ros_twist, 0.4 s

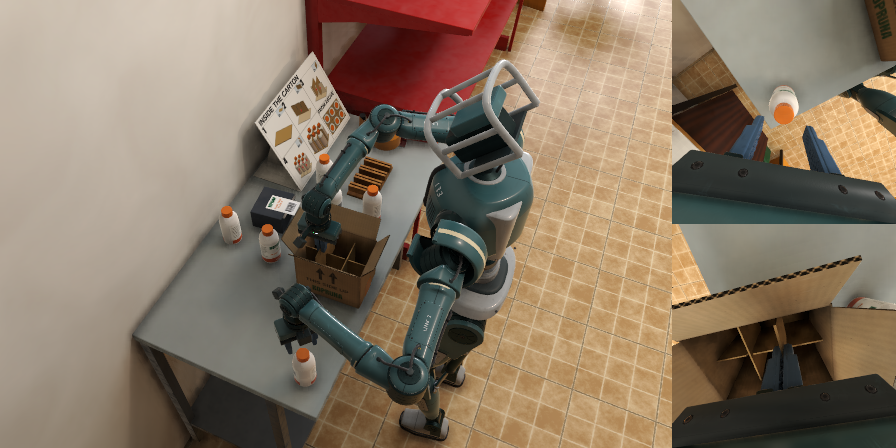R 406 156 1045, 0 -9 -100, 100 0 0, 2. L 327 462 1056, 0 0 -100, -70 -71 1, 55. Base. Camera -48 1089 2432, 25 -58 -78, -92 -39 -1

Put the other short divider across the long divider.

right_twist: {linear: {x: -0.002, y: 0.002, z: -0.024}, angular: {x: 0.00, y: 0.00, z: 0.00}}
right_gripper: {position: 0.000}
left_twist: {linear: {x: 0.000, y: 0.000, z: 0.000}, angular: {x: 0.00, y: 0.00, z: 0.00}}
left_gripper: {position: 0.055}
cmd_vel: {linear: {x: 0.000, y: 0.000}, angular: {z: 0.000}}
